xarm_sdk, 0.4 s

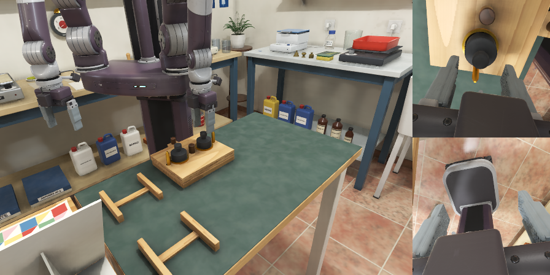R 328 -121 160, 0 0 -100, 0 -100 0, 94. L 179 304 120, 0 0 -100, -53 -85 0, 58. Base. Camera 905 550 490, -84 -28 -48, -29 96 -5
right.set_servo_cartesian([327.9, -121.4, 160.0, 179.9, 0.1, 0.0])
right.set_gripper_position(850)
left.set_servo_cartesian([178.6, 303.6, 119.9, 179.9, 0.2, -32.2])
left.set_gripper_position(525)
base.move(0.0, 0.0, 0.0)

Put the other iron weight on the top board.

right.set_servo_cartesian([327.8, -121.4, 160.1, 180.0, 0.2, 0.0])
left.set_servo_cartesian([176.2, 336.0, 160.4, 179.9, 0.1, -30.7])
left.set_gripper_position(706)
base.move(0.0, -0.1, 0.0)
